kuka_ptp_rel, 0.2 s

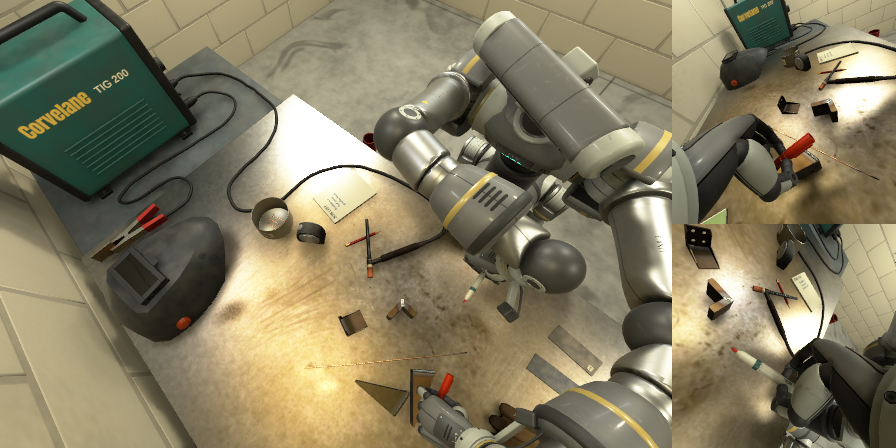R joints 149 -2 -92 84 -57 110 -3, 552 111 130, -16 30 -94, -8 -95 -29, 1, tips 14 29 89, 16 46 91, 6 38 53, -9 35 47, -18 35 43. L joints 141 29 -105 45 139 -88 -49, 787 183 115, -30 -1 -96, -33 94 9, 0, tips 15 -29 90, 16 -47 91, 5 -38 53, -9 -36 47, -18 -35 42. Torso joints 111. Camera 838 55 745, -24 -35 -90, -70 70 -9

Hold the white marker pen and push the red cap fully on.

R: PTP_REL {A1 -0.73, A2 1.23, A3 0.05, A4 -4.61, A5 1.60, A6 -2.85, A7 -7.13}
R: GRIP(0.0)
L: PTP_REL {A1 -0.22, A2 -0.16, A3 -0.02, A4 -0.45, A5 0.05, A6 -0.13, A7 -0.25}
L: GRIP(0.6)
